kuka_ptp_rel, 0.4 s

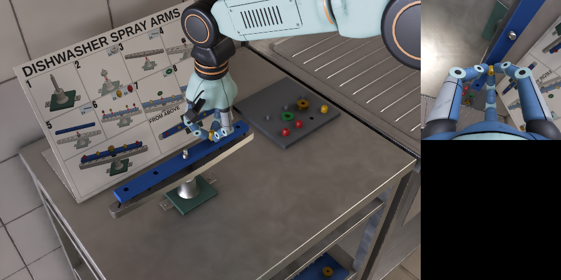R joints -27 31 78 -3 64 15, 505 257 134, 0 1 -100, 97 22 0, 10, tips 0 -13 145, 12 6 145, -11 6 145. Torso joints 280. Camera -116 537 775, 66 -29 -70, -42 -91 -2

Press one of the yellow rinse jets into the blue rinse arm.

PTP_REL {A1 3.27, A2 -0.46, A3 2.54, A4 7.25, A5 -3.28, A6 -6.62}
GRIP(0.0)
